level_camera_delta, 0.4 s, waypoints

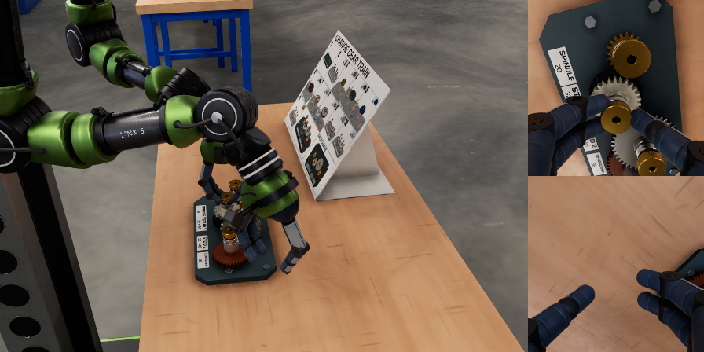R 0 536 615, 0 100 0, -79 0 61, 38, tips 0 -28 145, 12 27 146, -12 27 146. L -91 616 901, 0 100 0, 98 0 -19, 18, tips 0 20 144, 12 -14 146, -12 -15 146. Base. Camera 698, -1 53 85, 100 2 0

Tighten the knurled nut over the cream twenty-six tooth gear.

R500500500500500500499t500500500i500499500m500500500 L501499499500517499485t500474488i500521491m500523490 B500500500
